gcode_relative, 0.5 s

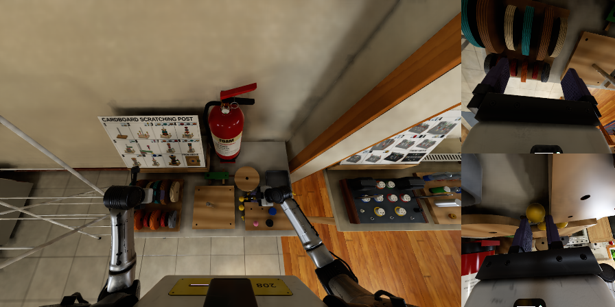R 294 -130 13, -1 57 -82, -100 -1 0, 27. L 287 347 189, 14 1 -99, 1 -100 0, 94. Base. Head 0 69. Camera 216 0 871, 36 0 -93, 0 -100 0

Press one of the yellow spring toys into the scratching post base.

T1 G91 G1 X-0.1 Y0.4 Z-0.7 A0.0 B0.0 C0.0 S21.2
